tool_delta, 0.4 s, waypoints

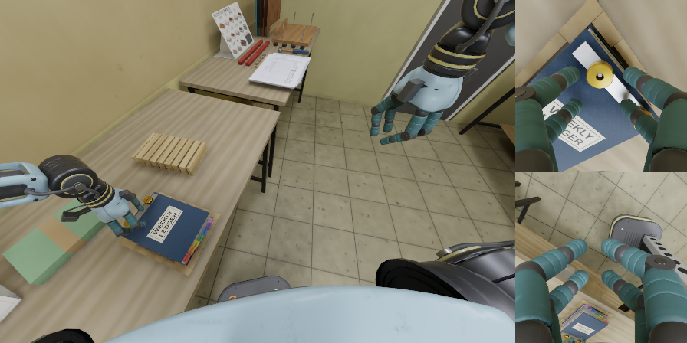R 290 255 288, 0 100 0, 34 0 -94, 12, tips 18 -21 131, 19 8 131, -19 8 131, -19 -21 131. L -366 494 190, 0 100 0, -49 0 87, 40, tips 19 28 131, 19 -28 131, -19 -28 131, -19 28 131. Base. Camera 570, 0 80 59, 100 0 0

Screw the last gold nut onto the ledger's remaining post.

R500500500500500500501i500500500m500500500r500500500 L510515499501500388499t500501500i500500500m500500500r500500500 B500500500
